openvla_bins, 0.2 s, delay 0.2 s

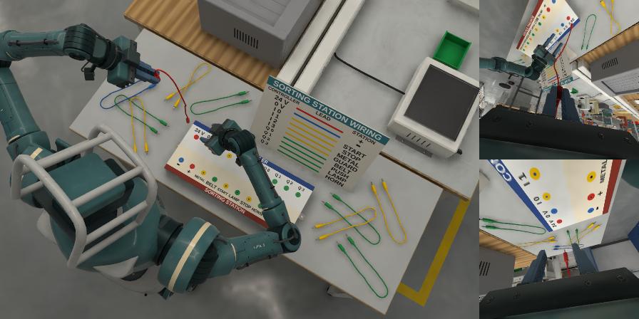R -98 -85 1411, -50 -18 85, -64 74 -22, 49. L -222 -214 1110, 63 22 74, -1 -96 28, 11. Base. Camera 1511, 1 -28 -96

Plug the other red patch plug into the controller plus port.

118 123 132 130 127 128 78 128 128 128 128 128 128 0 128 128 128
